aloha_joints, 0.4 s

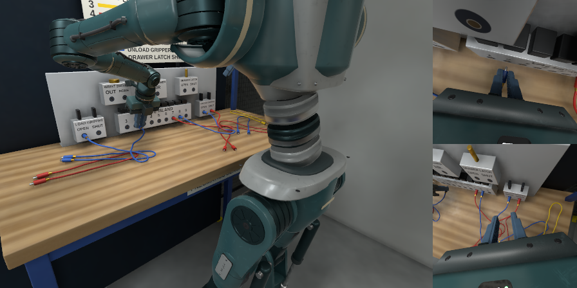R joints 72 73 -67 118 77 -64 20, 488 -276 236, 51 25 -82, 44 -90 0, 26. L joints 79 26 -103 86 54 -63 73, 572 108 56, 44 3 -90, 1 -100 -3, 11. Torso joints 484. Base. Camera -289 499 345, 68 -63 -38, -67 -74 3
[1.372, 0.449, -1.790, 1.496, 0.934, -1.105, 1.275, 0.10, 1.251, 1.278, -1.177, 2.067, 1.337, -1.118, 0.346, 0.24, 0.484, 0.000, 0.000, 0.000]

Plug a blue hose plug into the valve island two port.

[1.367, 0.424, -1.779, 1.423, 0.955, -1.084, 1.228, 0.00, 1.250, 1.277, -1.177, 2.065, 1.337, -1.118, 0.344, 0.24, 0.484, 0.000, 0.000, 0.000]
